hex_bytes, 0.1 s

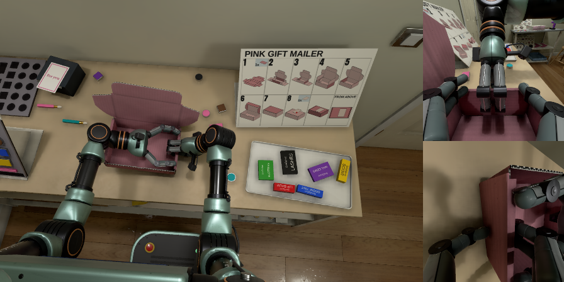R -126 977 315, -65 76 6, -76 -65 7, 12, tips 0 -15 131, 12 13 131, -12 14 131. L -126 917 314, 95 30 -5, -8 10 -99, 88, tips 0 53 145, 12 -52 147, -12 -53 146. Base. Camera 1004, 0 94 34, 100 0 0

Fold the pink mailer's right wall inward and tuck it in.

800800800800800800FFF8008008008008008008008008007D880A8078008008004D8800800800800800800800800800800800800
